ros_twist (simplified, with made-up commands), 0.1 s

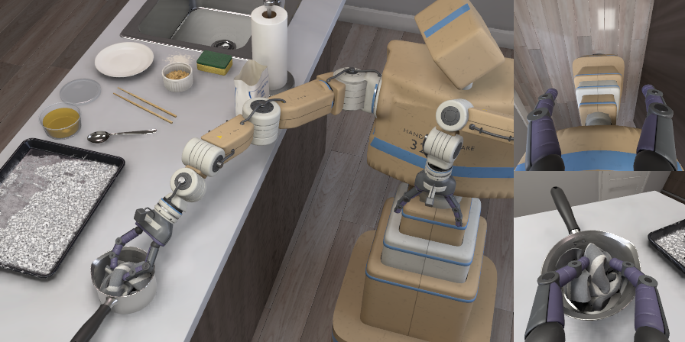R 703 -628 975, 76 -41 -50, -47 -88 0, 30, tips 0 -23 146, 0 23 146. L 283 -18 908, 0 0 -100, 0 -100 0, 126, tips 0 75 146, 0 -74 147. Camera 1513 -12 2239, -66 -24 -71, -32 95 -2

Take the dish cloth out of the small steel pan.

right_twist: {linear: {x: 0.000, y: 0.000, z: 0.000}, angular: {x: 0.00, y: 0.00, z: 0.00}}
right_gripper: {position: 0.023}
right_thumb: {thumb_x: 0.000, thumb_y: 0.000, thumb_z: 0.000}
right_index: {index_x: 0.000, index_y: -0.013, index_z: 0.000}
left_twist: {linear: {x: 0.000, y: 0.000, z: 0.000}, angular: {x: 0.00, y: 0.00, z: 0.00}}
left_gripper: {position: 0.126}
left_thumb: {thumb_x: 0.000, thumb_y: 0.000, thumb_z: 0.000}
left_index: {index_x: 0.000, index_y: 0.000, index_z: 0.000}
